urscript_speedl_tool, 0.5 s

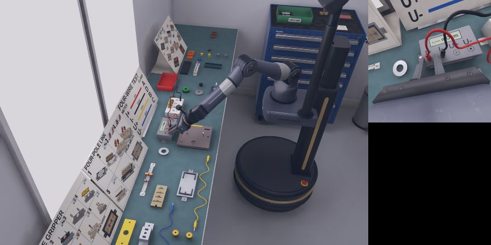R -75 1272 1408, -69 71 15, 19 -2 98, 22. Base. Camera 1335, 0 65 76, 100 0 0

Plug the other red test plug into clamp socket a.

speedl(in_tool([-0.016, 0.043, -0.128, 0.00, -0.42, -0.30]), a=5)
rq_move(159)
set_base([0.000, 0.000, 0.000])
